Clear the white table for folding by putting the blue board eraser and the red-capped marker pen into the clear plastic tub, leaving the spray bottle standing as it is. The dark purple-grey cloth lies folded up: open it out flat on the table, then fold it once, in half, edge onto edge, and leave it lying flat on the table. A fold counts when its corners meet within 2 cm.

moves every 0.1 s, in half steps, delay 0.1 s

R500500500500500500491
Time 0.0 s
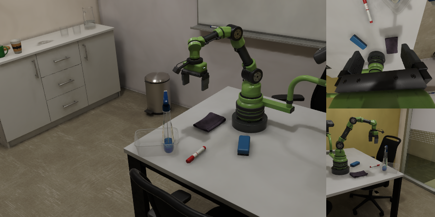C528 R528666617500600500426500568094

R490524499503500505500
R473560500506498514491
R463592497508496521500
R462606495507496525491
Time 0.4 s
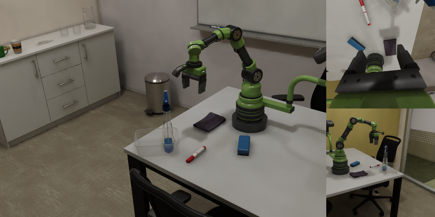C528 R525675617494600503426493567076

R470608489503496526500
R478606483496494526491
R490602478491494524500
R499598475485492521492
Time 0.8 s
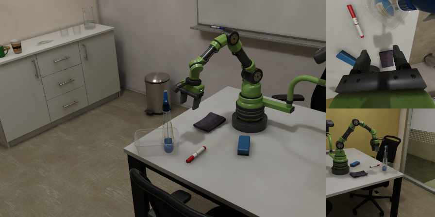C528 R521693614479598502426483565058

R513592472480492517500
R524586470475492513500
R537580467472494510500
R546574466469494505500
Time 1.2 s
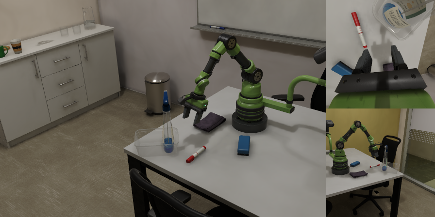C528 R525710609470594486424485564050

R556564467466494502500
R566556468463494497500
R560540474468496496500
R539522483
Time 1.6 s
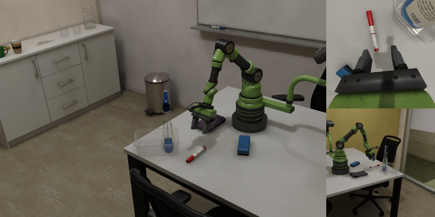C528 R534719604471590469423497563050

R515508492
hold
hold
R500506500
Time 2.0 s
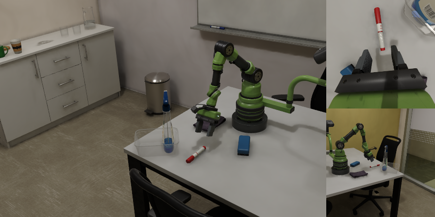C528 R536720603472589465422500563050

R494536494
R488570486
R488582486
R492574491
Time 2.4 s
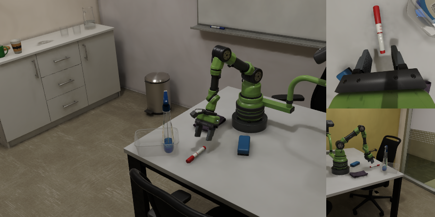C528 R534729601472590465422500563050

R495558496
R498548499
R500532500
R500516500
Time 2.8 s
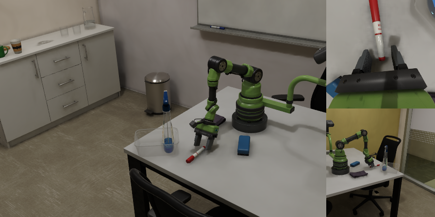C528 R534738601472589465422500563050

hold
hold
R500500500500500500493
hold
